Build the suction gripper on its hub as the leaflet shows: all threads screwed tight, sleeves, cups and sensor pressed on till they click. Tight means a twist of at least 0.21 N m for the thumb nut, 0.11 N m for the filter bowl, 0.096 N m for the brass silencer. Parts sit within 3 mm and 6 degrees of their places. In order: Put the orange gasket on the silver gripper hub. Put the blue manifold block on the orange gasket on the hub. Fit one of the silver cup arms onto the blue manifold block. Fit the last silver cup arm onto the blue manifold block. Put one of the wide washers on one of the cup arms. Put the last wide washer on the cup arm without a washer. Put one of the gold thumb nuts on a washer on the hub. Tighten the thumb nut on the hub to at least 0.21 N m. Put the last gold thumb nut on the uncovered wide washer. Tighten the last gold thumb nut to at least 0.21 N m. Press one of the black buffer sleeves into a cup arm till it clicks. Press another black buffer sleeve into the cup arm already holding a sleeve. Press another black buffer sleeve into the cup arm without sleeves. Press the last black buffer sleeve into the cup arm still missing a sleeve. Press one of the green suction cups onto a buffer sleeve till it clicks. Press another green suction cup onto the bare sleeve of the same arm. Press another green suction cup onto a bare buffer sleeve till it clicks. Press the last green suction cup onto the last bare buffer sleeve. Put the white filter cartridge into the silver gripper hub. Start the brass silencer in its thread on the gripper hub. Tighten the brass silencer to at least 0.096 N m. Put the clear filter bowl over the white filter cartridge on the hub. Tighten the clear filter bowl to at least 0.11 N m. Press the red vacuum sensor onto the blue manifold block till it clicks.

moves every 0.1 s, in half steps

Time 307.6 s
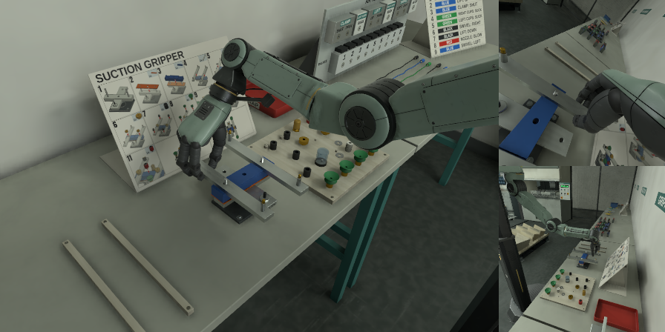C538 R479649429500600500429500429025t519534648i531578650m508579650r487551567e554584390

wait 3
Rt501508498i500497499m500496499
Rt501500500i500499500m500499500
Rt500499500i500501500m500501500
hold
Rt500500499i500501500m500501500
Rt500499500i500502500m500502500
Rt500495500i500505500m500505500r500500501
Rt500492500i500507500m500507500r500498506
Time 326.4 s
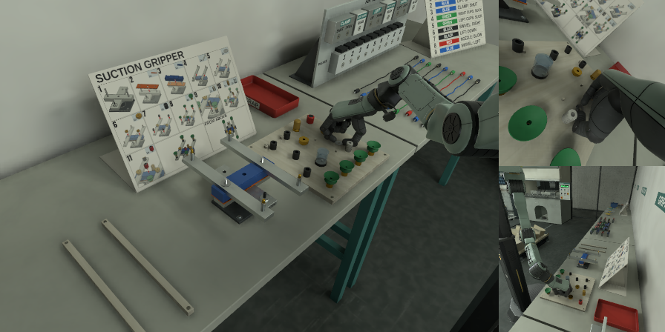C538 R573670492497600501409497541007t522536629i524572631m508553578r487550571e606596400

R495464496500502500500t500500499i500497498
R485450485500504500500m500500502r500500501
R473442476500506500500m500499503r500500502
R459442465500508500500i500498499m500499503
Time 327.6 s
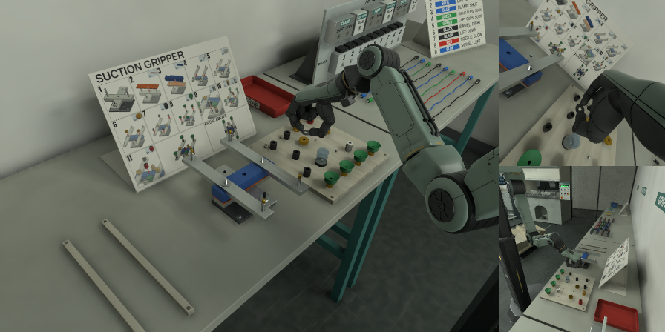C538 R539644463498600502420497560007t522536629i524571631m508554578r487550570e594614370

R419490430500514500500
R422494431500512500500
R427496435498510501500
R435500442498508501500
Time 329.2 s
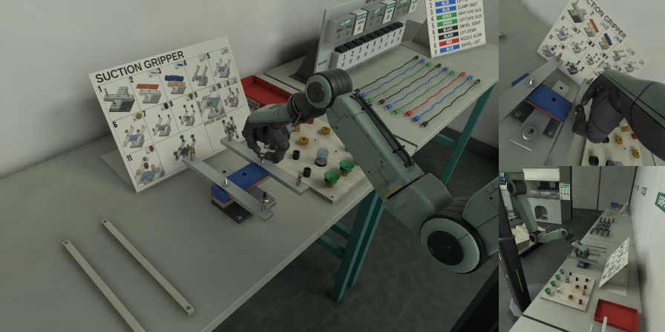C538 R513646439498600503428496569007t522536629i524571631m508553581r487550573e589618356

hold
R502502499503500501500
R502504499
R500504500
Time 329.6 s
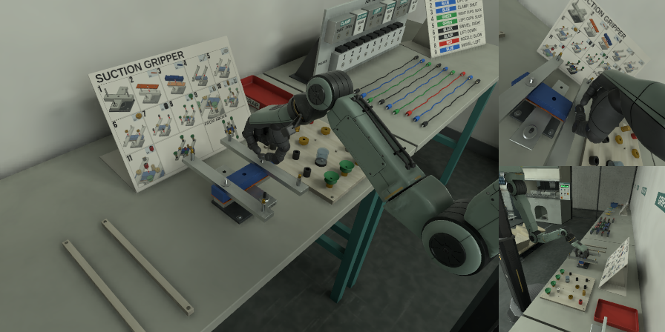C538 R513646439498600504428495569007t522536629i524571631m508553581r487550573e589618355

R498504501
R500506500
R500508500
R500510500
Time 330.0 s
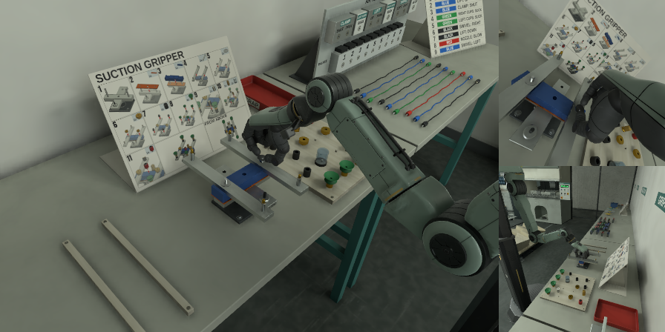C538 R513648439498600504428495569007t522536629i524571631m508553581r487550573e589618355

R500512500
R502512499
R500508500
R500504500
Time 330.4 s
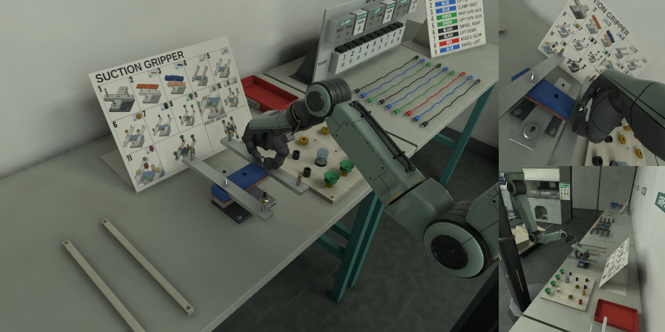C538 R513650439498600504428495569007t522536629i524571631m508553581r487550573e590618354

hold
hold
Ri500499499
Rt500500501i500499500
Rt500499500i500501500
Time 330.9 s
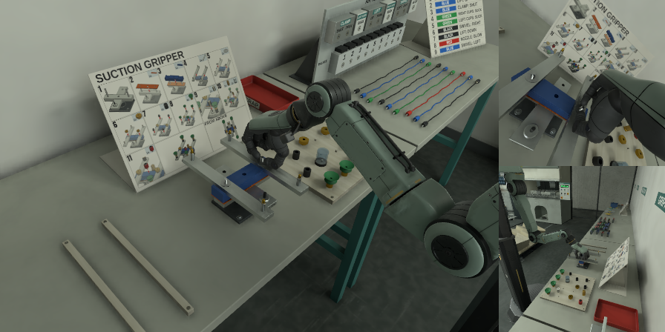C538 R513650439498600504428495569007t522536629i524572631m508553581r487550573e590618354

hold
Rt500498500i500502500
Rt500498500i500502500
Rt500493502i499505500
Rt500492500i499508500m500500504r500499503
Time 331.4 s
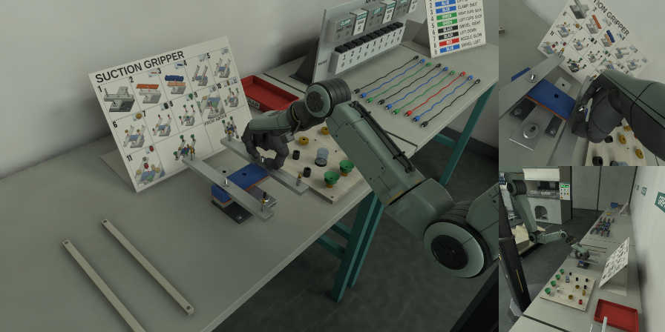C538 R513650439498600504428495569011t522534629i524575631m508553581r487550573e590618354

Rt500492500m500500506r500499505
Rm500500506r500499505
R500494500m500500504r500499504
R500480500
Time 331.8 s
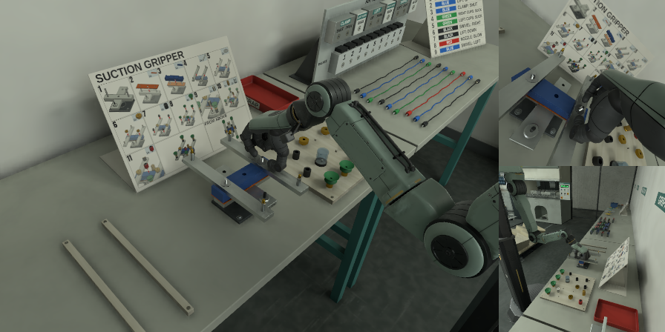C538 R513650439498600504428496569022t522526629i523581631m508552588r487549578e590618354

R500466500t500502500
R500456500t500504500m500500501r500500501
R500464500t500505500
R500482500
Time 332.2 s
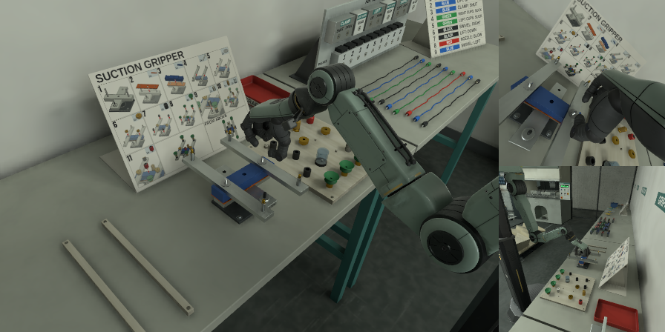C538 R513642439497600504428495569019t522528629i523581631m508552589r487548579e588617356

hold
hold
hold
Rt500498504i499504506m500500505
Rt500486515i500518517m499506526
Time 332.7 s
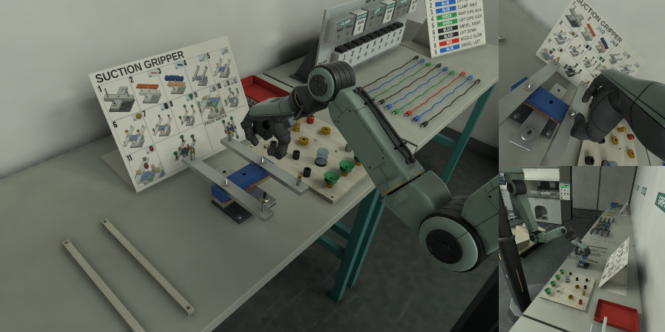C538 R513641439498600504428495569019t522530631i523584635m508552593r487548580e588617356

Rt500471519i503533518m498532550
Rt499465514i506536510m499561552
Rt498470504i507524501m499564532
Rt497483499i505510499m503541509
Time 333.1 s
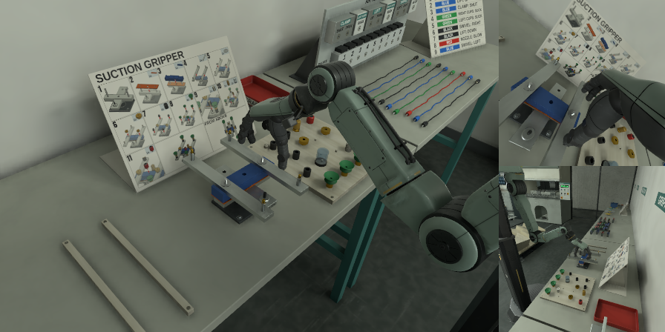C538 R513641439498600504428495569108t521492648i529623649m506614650r487548580e588617356

Ri503503500m502519501
Ri501501500m502507500
hold
R501498502t500507502i500496501m500497500
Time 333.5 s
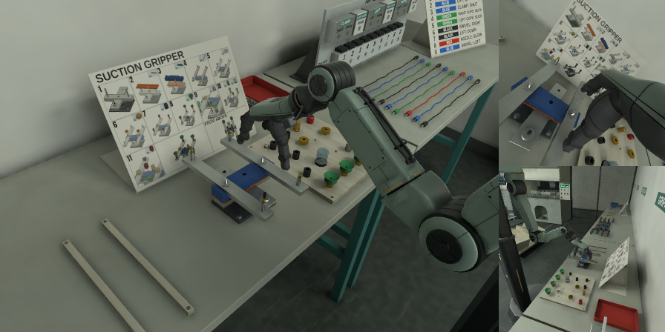C538 R513641439498600504428495569115t519487647i530623650m508625650r487548580e588617356

R502488504t500510501i500495500m500493500
R507480510t500513501i500493500m500490500
R520484525t500511500i501494499m500489500
R533490541500498500500t500510500i501496498m500489500
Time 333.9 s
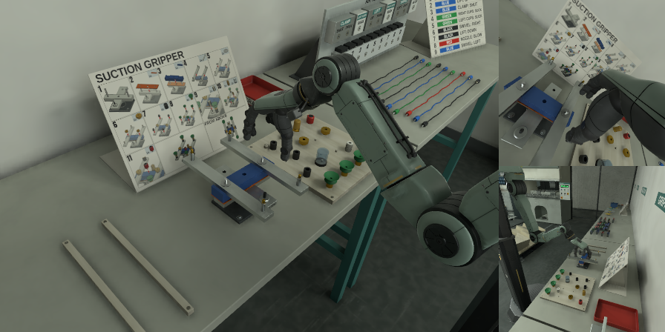C538 R516638443498600504428495569091t519502649i531612651m508613650r487548580e588617358

R542494553500496500500t500510500i500496499m500489500
R546500557498494501500t500511500i500494499m500489500
R549504558498492501500t500511500i500491500m500489500
R548506560500492500500t500510500i500490500m500489500
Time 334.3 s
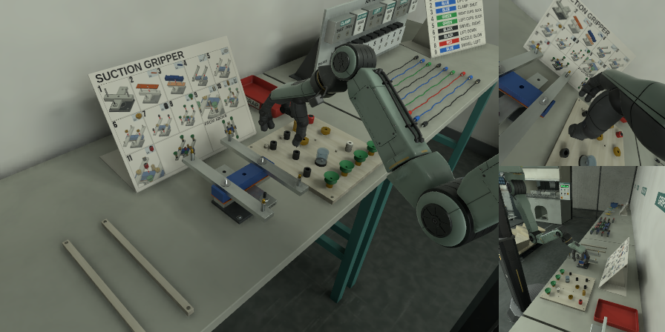C538 R525638454497600503425496566071t519513649i531605650m508601650r487548580e590615366

R547508559500494500500t500509500i500489500m500489500
R547508559500494500500t500508500i500489500m500489500
R548510560502492499500t500508500i500489500m500495500
R550510559502492499500t500502500i500489500m500495500
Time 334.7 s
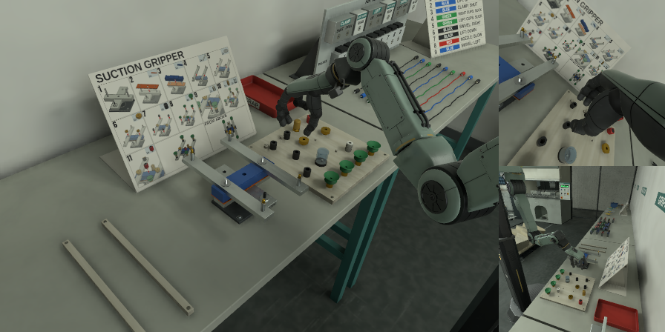C538 R537641469497600503421496561045t519525649i531590650m508588650r487548580e592611375

R549512558500494500500t500502500i500495500m500496500
R546514557500494500500t500500499i500499500m500499500
R546516557500492500500t500505499i500498499m500498499r500500498
R547516559500492500500t500501500i500498500m500499500r500501500
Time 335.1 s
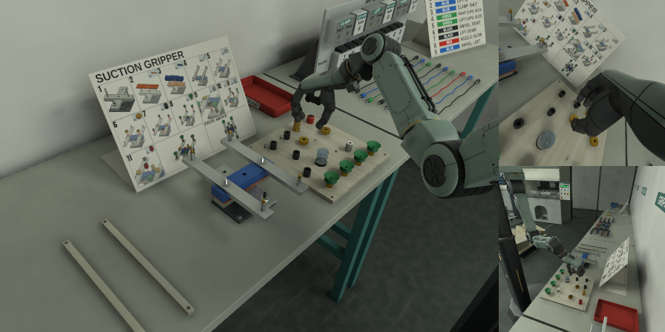C538 R547644482497600502417496556039t519527648i531585650m508585650r487548579e595606385

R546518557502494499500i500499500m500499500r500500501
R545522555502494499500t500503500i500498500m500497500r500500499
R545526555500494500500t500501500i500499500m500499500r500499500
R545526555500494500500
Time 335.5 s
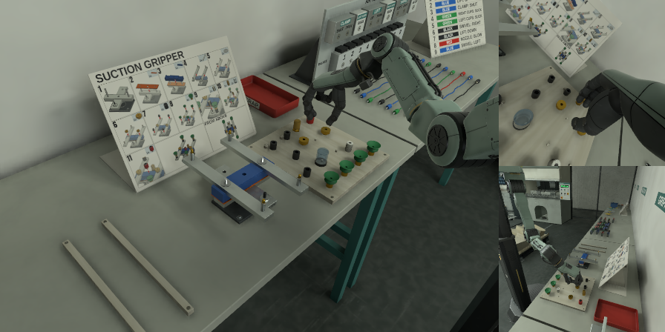C538 R558649495497600501414497552036t519529648i531584650m508583650r487548579e599599396

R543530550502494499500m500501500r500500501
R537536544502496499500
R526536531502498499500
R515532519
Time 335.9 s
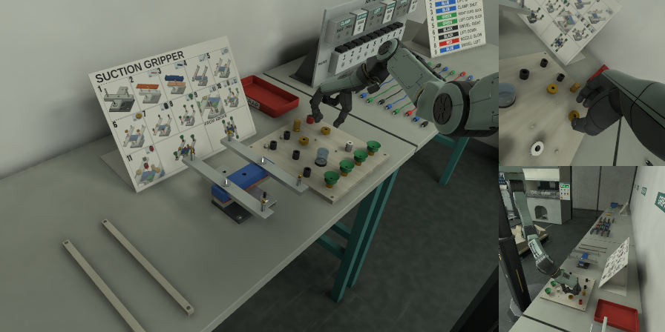C538 R565657503497600501413497549037t519528649i531584650m508584650r487548580e602589406

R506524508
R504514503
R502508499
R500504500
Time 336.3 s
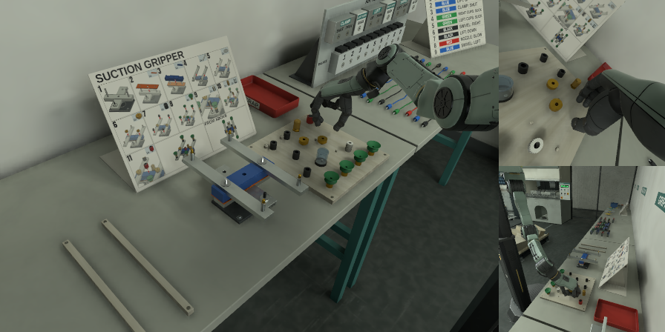C538 R565660504497600502413497549037t519528649i531584650m508584650r487548580e602587408

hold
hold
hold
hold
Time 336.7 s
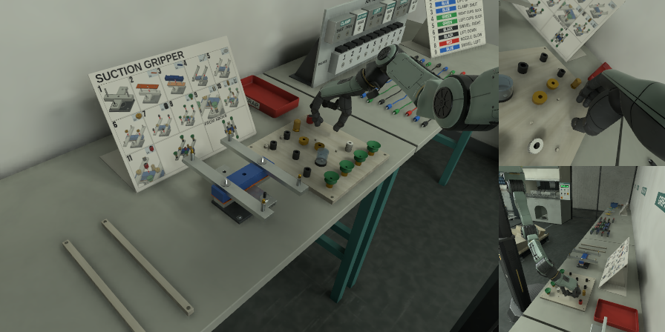C538 R565660504497600502413497549037t519528649i531584650m508584650r487548580e602587408

R499498498
R499490494500502500500
R495484487500506500500
R490488473500514500500
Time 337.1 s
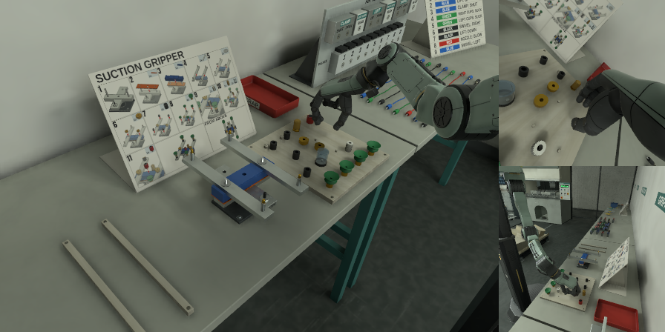C538 R565658502497600502415497552037t519528649i531584650m508584650r487548580e602590405

R488494465500524500500
R485500458498528501500
R485502458498530501500
R487504464500526500500
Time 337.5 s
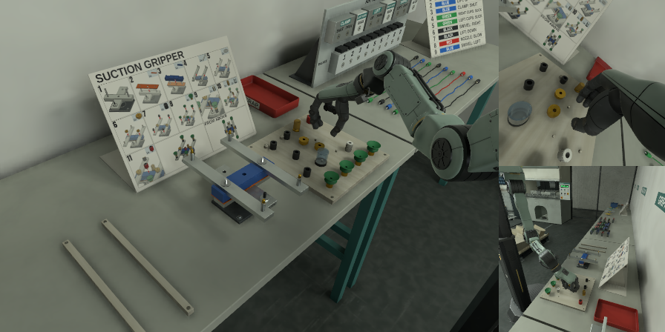C538 R562658493497600502428497569037t519528649i531584650m508584650r487548580e600603391

R488506470500522500500
R492510477500514500500
R494512485500506500500
R496508493
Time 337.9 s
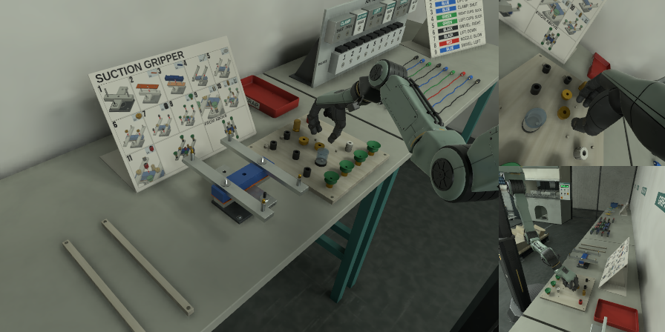C538 R560660489498600503435496576037t519528649i531584650m508584650r487548580e599608383

R499504498
hold
R502502499
hold
hold
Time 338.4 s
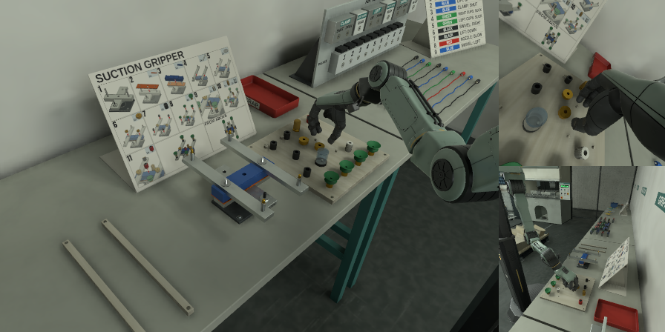C538 R560660489498600503434496575037t519528649i531584650m508584650r487548580e599608383

hold
R500490500500506500500
R499480498500512500500
R499482498500522500500
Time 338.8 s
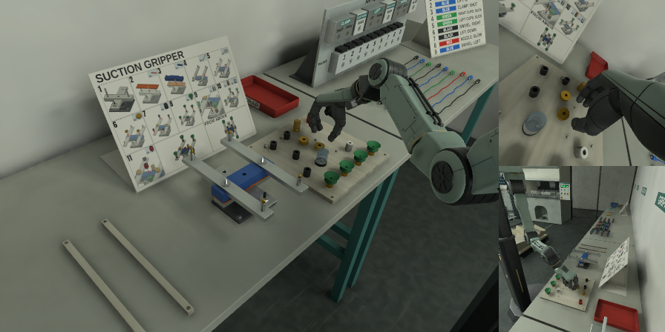C538 R560658489498600503440496580037t519528649i531584650m508584650r487548580e599608382

R498488496500530500500
R497490495500534500500
R497490495499536498500
R496492493499536498500
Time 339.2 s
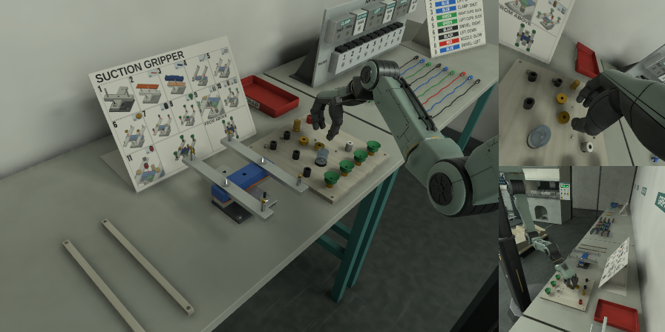C538 R560656488498600503463497593037t519528649i531584650m508584650r487548580e597611378

R495492491502536499500
R494496489502536499500
R494498489500536500500
R495498491499536498500
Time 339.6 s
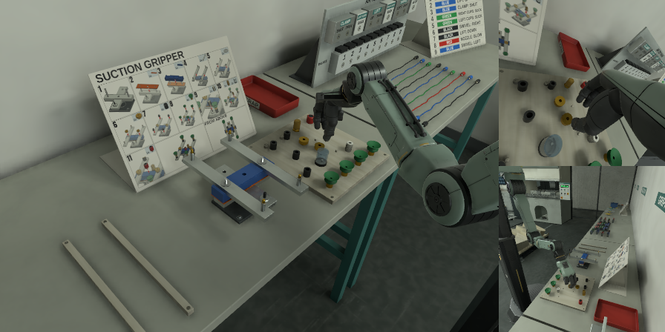C538 R559655486499600503490497599037t519528649i531584650m508584650r487548580e594612374

R495500491499536498500
R495502491500536500500
R494504489500536500500
R495506491499536498500
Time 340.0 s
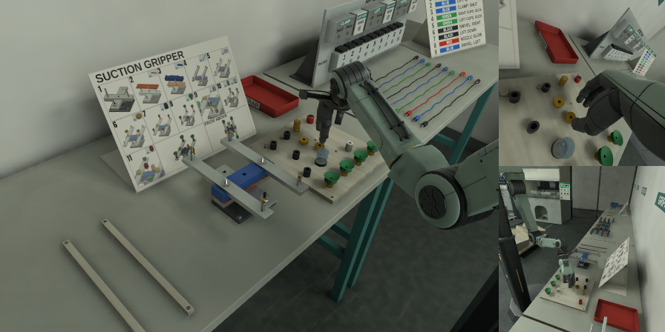C538 R558655484500600503518497598037t519528649i531584650m508584650r487548580e590612373

R496508493499536498500
R496508493500536500500
R497510495502536499500
R498510496499534498500
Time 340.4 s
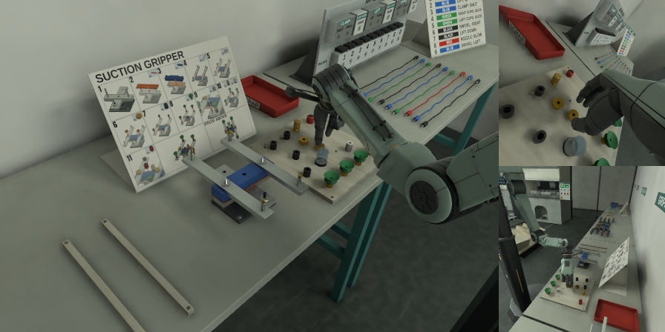C538 R557658482501600503545496589037t519528649i531584650m508584650r487548580e586610374

R498508496499528498500
R499510498499518498500
R499512498500510500500
R500508500500506500500
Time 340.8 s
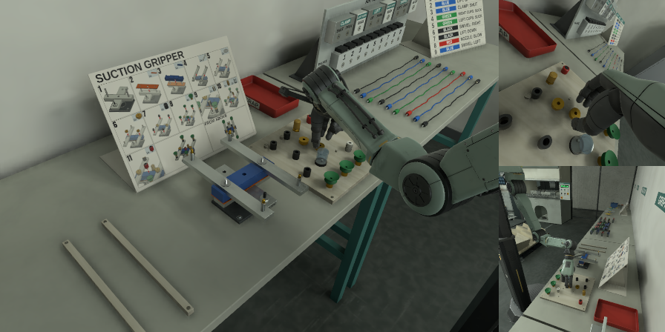C538 R557660482502600503556496583037t519528649i531584650m508584650r487548580e583608377

R500506500
hold
R499502498
hold
hold
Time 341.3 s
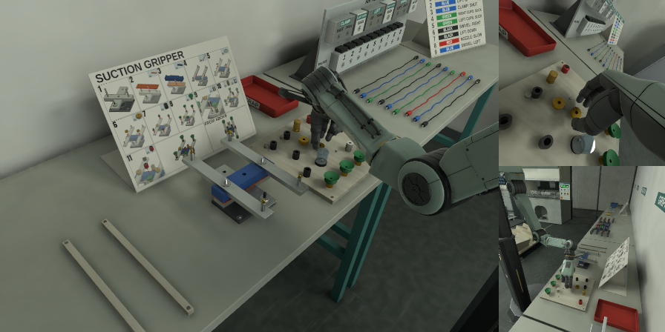C538 R557661482502600503556496583037t519528649i531584650m508584650r487548580e583608377

hold
R500508500500498500500
R502518499t500502500i500498500m500499500
R502520499t500505500i500495500m500495500
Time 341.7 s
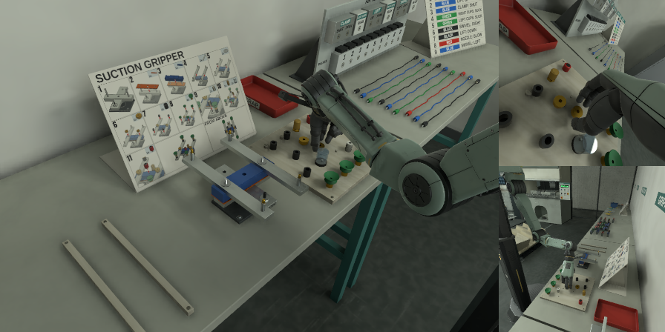C538 R557663482502600503556497583035t519529649i531583650m508583650r487548580e583608377

R500518500t500508500i500491500m500492500
R500512500t500510500i500490500m500490500
Rt500506500i500495500m500495500
Rt500500499i500499500m500500499
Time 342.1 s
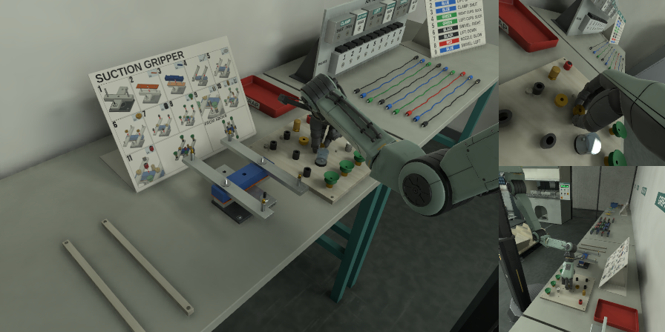C538 R557665482502600503556496583022t519534649i531575651m508576650r487548580e583608377

Rt501505498i499498498m500498498r500500499
Rt501510497i499495498m500496498r500500496
Rt501512497i499494498m500494498
R499496498r500500496
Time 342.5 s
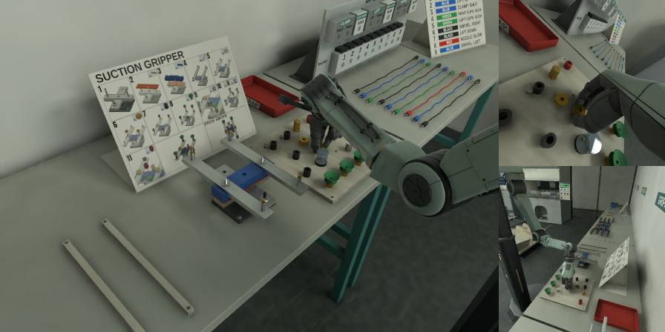C538 R557665482502600503556497583021t519535648i531575650m508576649r487548576e583608377

R498480496500498500500r500500497
R495462496500494500500t501511497r500500497
R487452489500482500500r500500497
R478452480500472500500r500501497
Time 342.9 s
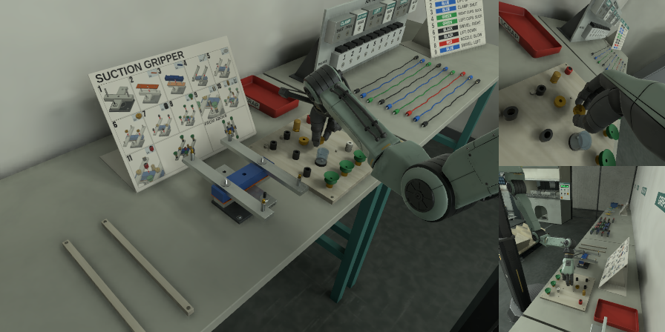C538 R555657480502600503547496588021t520536648i531575650m508576649r487548572e584610375

R478462476500466500500
R478472476500464500500i499494498r500501497
R480478479498464501500
R480480479498466501500
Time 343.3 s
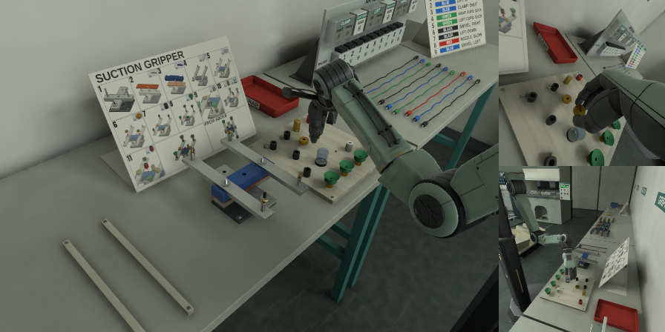C538 R550651475501600503525496597021t519536648i531575650m508576649r487549569e587613369

R480484479500466500500r500501498
R477484478500464500500
R479484477500464500500
R479486477498466501500i499494499r500502500
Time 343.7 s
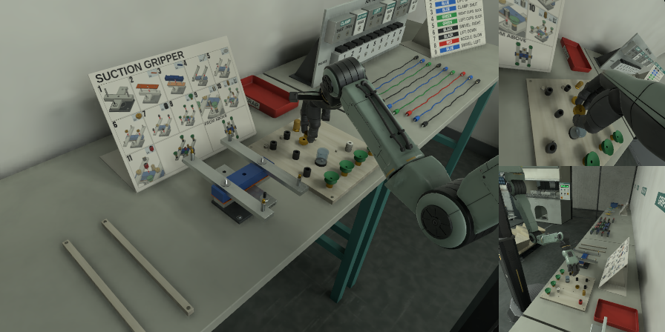C538 R545647470501600504495496600021t519536648i531575649m508576649r487551567e589615365

R479486477498466501500
R479488477501464502500
R479488477501464502500
R478488476498466501500
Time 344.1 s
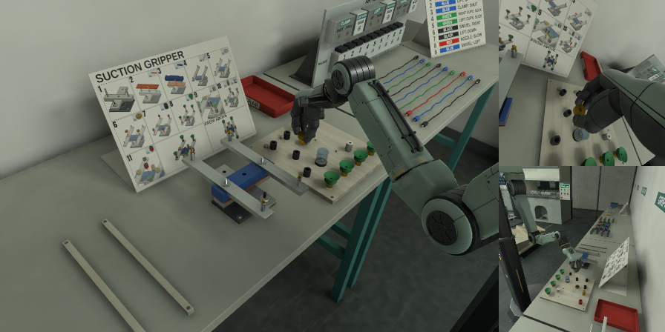C538 R540645465499600504468496595021t519536648i531575650m508576649r487552568e591616363

R476488477498466501500
R476490477498464501500
R476490477498464501500
R476490477500466500500
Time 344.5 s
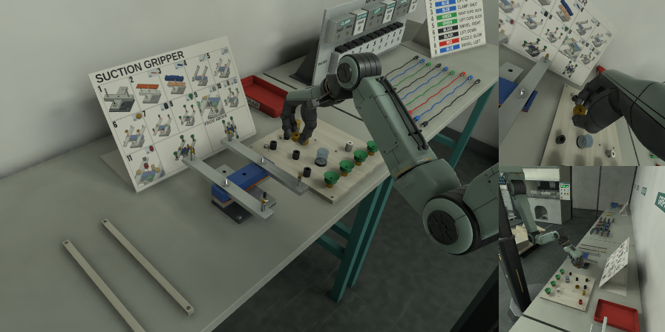C538 R535642459499600503444497583021t519536648i531575650m508576649r487552568e592616363

R476492477500466500500
R476492477498464501500
R479490477498464501500
R479490477498466501500
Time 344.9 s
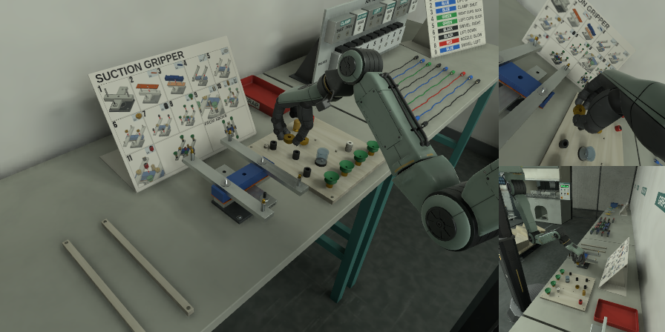C538 R530641455498600503426497567021t519536648i531575650m508576649r487552568e592615364

R476492477498466501500
R475494475498464501500
R476494477500464500500
R476492477500466500500
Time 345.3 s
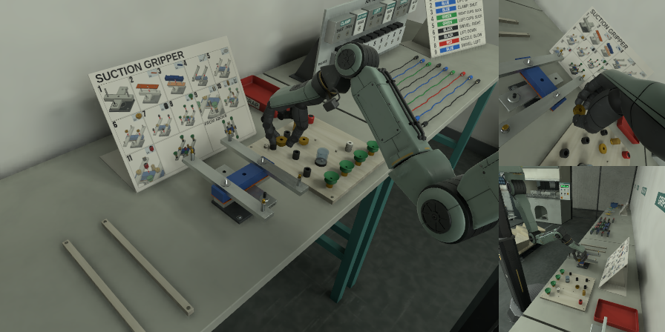C538 R525639450498600502410497544021t519536648i531575650m508576649r487552568e590614367

R476492477498466501500
R476494477498464501500
R476494477498464501500
R475496475498466501500
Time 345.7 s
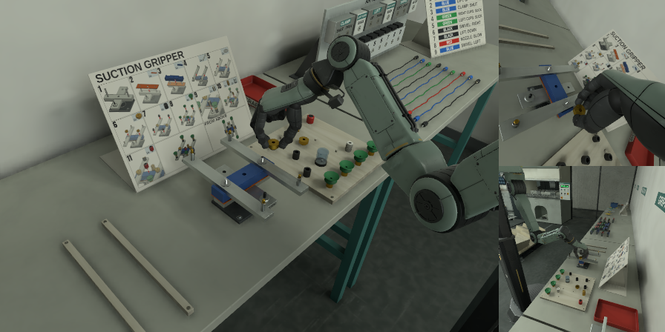C538 R519638444497600501401497515021t519536648i531575650m508576649r487552568e588612371

R475494475500466500500
R475494475500464500500
R478496476498464501500
R476496477498466501500
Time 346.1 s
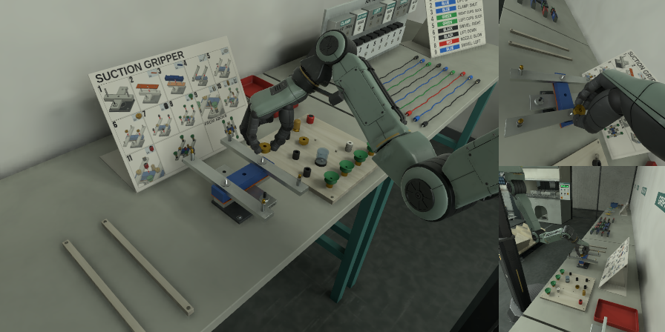C538 R513637438497600500401497488021t519536648i531575650m508576649r487552568e584609375

R475496475500466500500
R475494475500464500500
R476496477500464500500
R475496475498466501500
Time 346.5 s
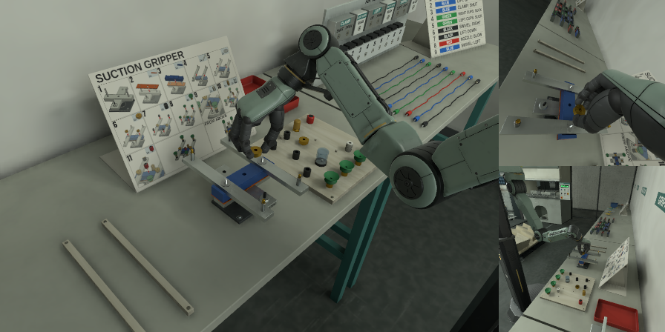C538 R508636432497600500408497462021t519536648i531575650m508576649r487552568e579606379

R475498475497466499500
R476496477500464500500
R475498475500464500500
R474498473500466500500
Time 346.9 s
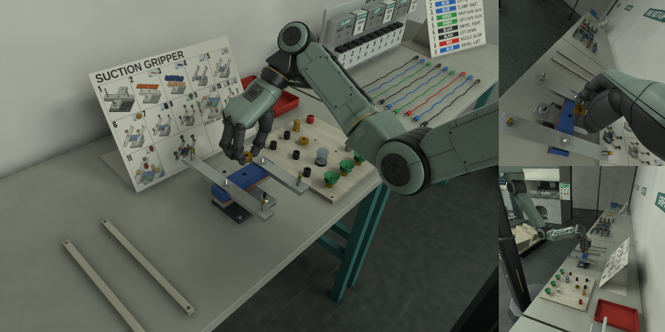C538 R502636427497600499422497438021t519536648i531575650m508576649r487552568e573602382

R471498470500468500500
R467500468500470500500
R465502464500476500500
R465506464498482501500
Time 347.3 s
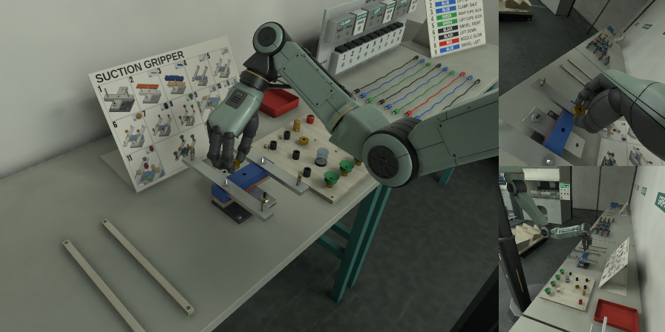C538 R495637419498600498436497423021t519536648i531575650m508576649r487552568e566598383

R475508475
R486510487500498500500
R495510496
R499508498
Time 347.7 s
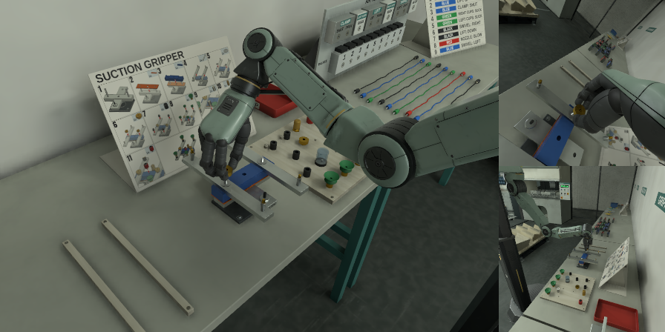C538 R492639417498600498438497421021t519536648i531575650m508576649r487552568e564597382

R502506499
R502504499
R500502500
hold
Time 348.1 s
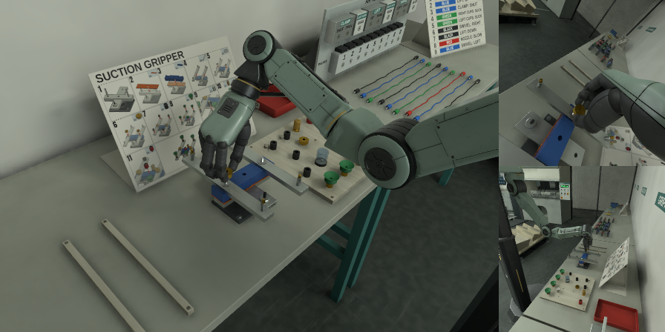C538 R492640417497600498438497422021t519536648i531575650m508576649r487552568e564598381

R500500500
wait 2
R500500500497500499500
R500502500495498498500
R500504500
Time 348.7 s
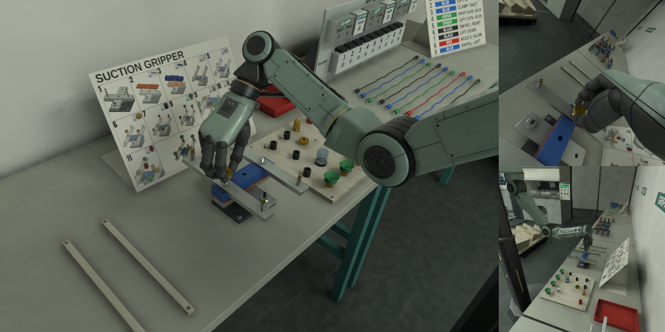C538 R492640417498600496439496421021t519536648i531575650m508576649r487552568e563597382

R500504500497500499500
R500504500
R500504500
R502508499
